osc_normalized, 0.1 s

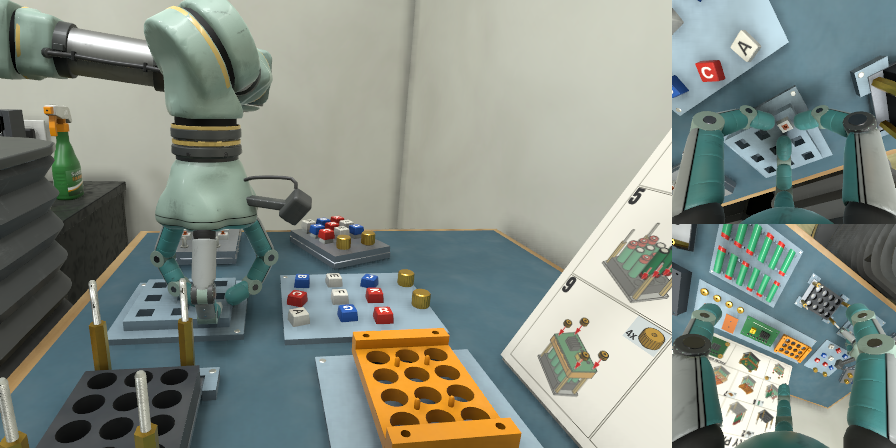R 419 -293 1076, 0 0 -100, 0 100 0, 142, tips 0 -82 147, 71 41 147, -71 41 147. L 402 -22 818, 0 0 -100, -1 -100 0, 25, tips 0 21 133, 18 -10 132, -18 -10 133. Camera 456 -429 1025, 15 95 -28, 99 -15 4

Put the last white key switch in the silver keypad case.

[0.000, 0.000, 0.000, 0.000, 0.000, 0.000, -1.00, 0.000, 0.000, 0.000, 0.000, 0.000, 0.000, 0.000, 0.000, 0.000, -0.001, -0.002, -0.008, 0.000, 0.000, 0.000, 0.72, 0.000, -0.029, 0.001, -0.014, 0.009, 0.000, 0.024, 0.011, 0.000]
